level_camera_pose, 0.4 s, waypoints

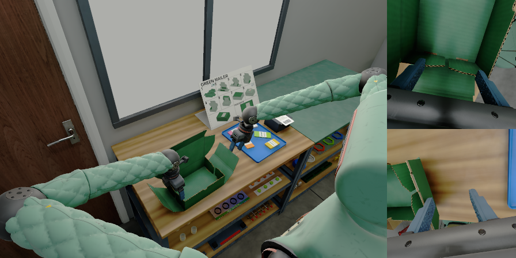R 211 910 868, -27 96 -12, 76 29 58, 62. L -81 935 643, 9 100 4, 59 -2 -81, 90. Base. Camera 1022, 0 66 75, 100 0 0
R553727467473596488576529558062 L480734411509600504559498419090 B500500500

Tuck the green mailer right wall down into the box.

R542724459470595491576529559062 L480735411508600504559499419090
